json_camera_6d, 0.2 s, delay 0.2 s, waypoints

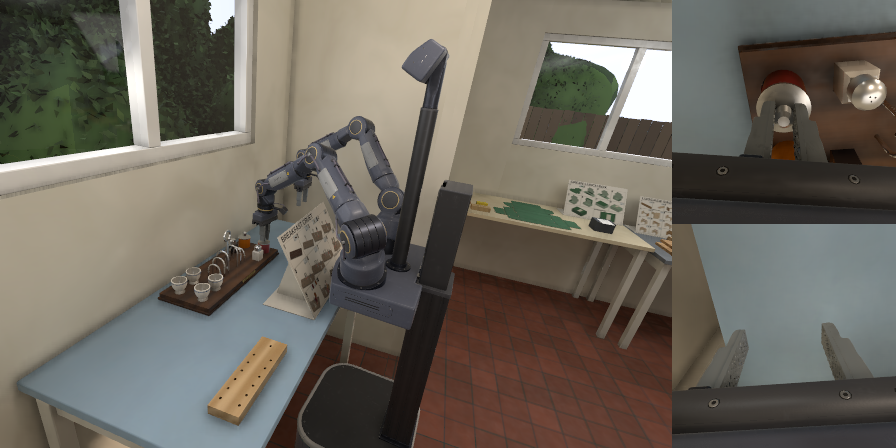R -168 -111 1683, -12 92 37, -30 32 -90, 66. L -304 57 1459, -11 92 37, -46 28 -84, 16. Base. Camera 721, 11 -92 -37
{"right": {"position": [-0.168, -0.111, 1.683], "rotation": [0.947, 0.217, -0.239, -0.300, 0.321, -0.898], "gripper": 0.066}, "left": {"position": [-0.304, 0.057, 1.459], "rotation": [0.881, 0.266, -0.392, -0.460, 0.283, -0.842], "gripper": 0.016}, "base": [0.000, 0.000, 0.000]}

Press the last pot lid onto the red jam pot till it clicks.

{"right": {"position": [-0.168, -0.111, 1.683], "rotation": [0.949, 0.214, -0.233, -0.294, 0.327, -0.898], "gripper": 0.066}, "left": {"position": [-0.303, 0.055, 1.457], "rotation": [0.881, 0.269, -0.390, -0.459, 0.284, -0.842], "gripper": 0.000}, "base": [0.000, 0.000, 0.000]}
